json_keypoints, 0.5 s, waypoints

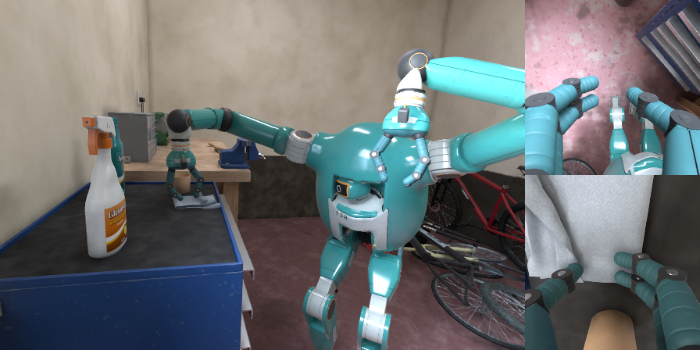R 457 -472 18, -4 2 -100, 82 -57 -5, 34, tips 0 -42 145, 12 10 146, -12 9 145. L 441 143 170, 21 -1 -98, -4 -100 0, 30, tips 0 24 145, 12 -23 147, -12 -23 147. Camera 1120 220 289, -84 -50 -20, -52 85 5
{"right": {"points": [462.2, -475.2, 138.2, 435.1, -457.2, 19.6, 479.6, -487.8, 17.1], "thumb": [0.0, -41.7, 145.5], "index": [11.5, 9.8, 145.7], "middle": [-11.5, 9.1, 144.9]}, "left": {"points": [415.8, 143.9, 287.3, 440.2, 118.0, 170.0, 442.2, 168.1, 170.1], "thumb": [0.0, 24.3, 145.4], "index": [11.5, -22.9, 146.8], "middle": [-11.5, -22.9, 146.7]}}

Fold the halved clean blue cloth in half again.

{"right": {"points": [466.9, -478.0, 136.2, 437.1, -458.2, 17.7, 486.8, -492.4, 14.9], "thumb": [0.0, -48.3, 145.5], "index": [11.5, 12.3, 146.5], "middle": [-11.5, 12.4, 146.1]}, "left": {"points": [416.3, 143.5, 287.2, 440.6, 118.0, 169.9, 442.6, 167.6, 170.0], "thumb": [0.0, 24.4, 145.9], "index": [11.5, -22.6, 147.0], "middle": [-11.5, -22.7, 147.0]}}
